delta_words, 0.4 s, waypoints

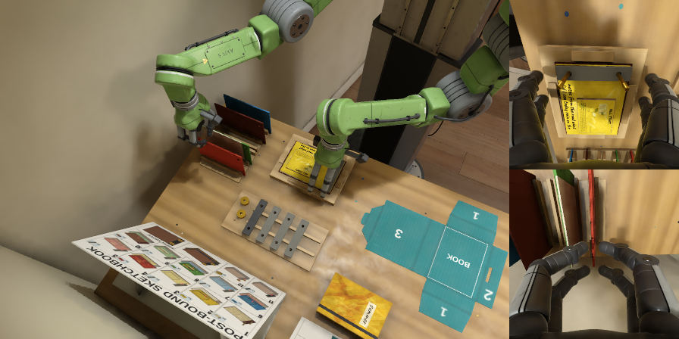R -226 873 556, 0 100 0, -49 0 -87, 12, tips 18 -14 146, 18 14 145, -18 13 146, -18 -14 146. L 114 971 486, 0 100 0, -49 0 -87, 126, tips 18 74 147, 18 -74 146, -18 -74 146, -18 74 147. Base. Camera 1014, -8 89 45, 100 9 0

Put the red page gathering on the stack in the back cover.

R down 38 away 1 ccw 1 open 1t500499501i500501502m500502502r500499502 L left 2 up 54 away 1 tipaway 0i500500500m500500500r500500500 B500500500
